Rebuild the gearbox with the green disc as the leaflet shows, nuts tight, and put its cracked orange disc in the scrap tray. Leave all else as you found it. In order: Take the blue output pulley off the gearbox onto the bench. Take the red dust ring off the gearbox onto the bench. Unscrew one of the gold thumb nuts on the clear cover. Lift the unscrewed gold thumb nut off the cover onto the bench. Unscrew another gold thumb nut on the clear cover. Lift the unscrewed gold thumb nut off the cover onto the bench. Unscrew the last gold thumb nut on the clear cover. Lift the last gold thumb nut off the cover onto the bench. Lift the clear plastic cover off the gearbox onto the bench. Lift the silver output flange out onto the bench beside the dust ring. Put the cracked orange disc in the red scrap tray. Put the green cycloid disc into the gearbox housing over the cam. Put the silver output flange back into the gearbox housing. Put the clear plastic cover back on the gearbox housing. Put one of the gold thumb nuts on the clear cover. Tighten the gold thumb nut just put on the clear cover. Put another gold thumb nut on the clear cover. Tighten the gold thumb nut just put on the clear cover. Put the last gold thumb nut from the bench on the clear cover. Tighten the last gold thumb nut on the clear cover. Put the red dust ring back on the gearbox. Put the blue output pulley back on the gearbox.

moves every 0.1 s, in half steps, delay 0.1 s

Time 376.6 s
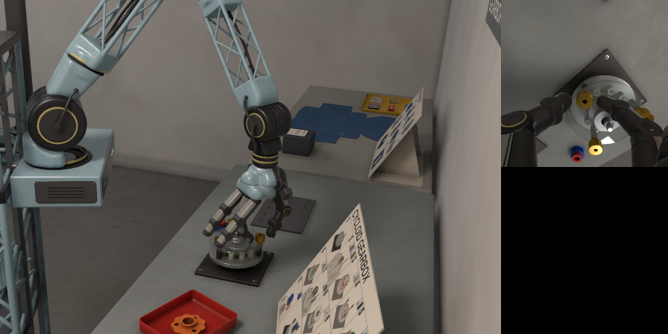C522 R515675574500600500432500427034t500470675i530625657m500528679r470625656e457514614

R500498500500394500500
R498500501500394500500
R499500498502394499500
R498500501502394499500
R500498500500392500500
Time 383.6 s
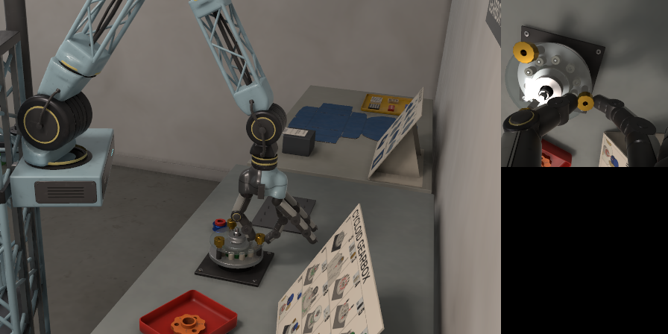C522 R515676574500600500596500473019t500479675i530626656m500521680r470626655e453510589

R500498500500606500500
R500498500498606501500
R500500500499608502500
R502498501500608500500
R504500501500608500500e508506537
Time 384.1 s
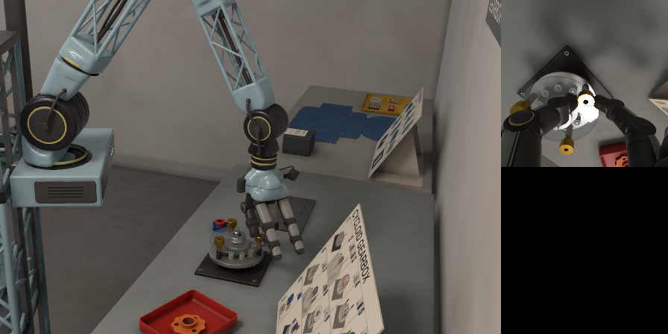C522 R515676574500600500535500406019t500480675i530626656m500522680r470626655e455511600

R502500499500606500500
R502500499498606501500
R506500498498608501500t500500501m500489496
R502500499500608500500t500499502m500490497
R499500498500608500500
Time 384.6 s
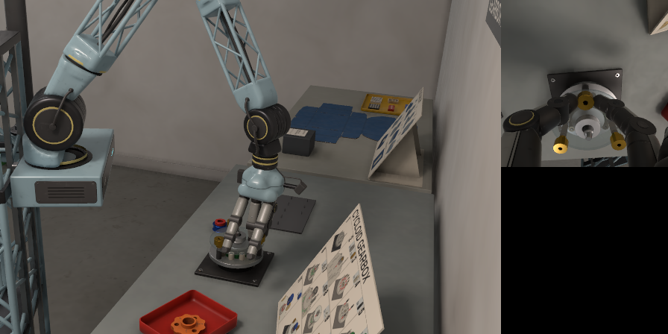C522 R515675574500600500437500422020t500477677i530626656m500520680r470626655e457513611

R500502500500608500500t500503501
R501502502499606502500t500506499m500492498
R501500502498606501500t500509497
R501500502498606501500
R500500500500608500500t500505496
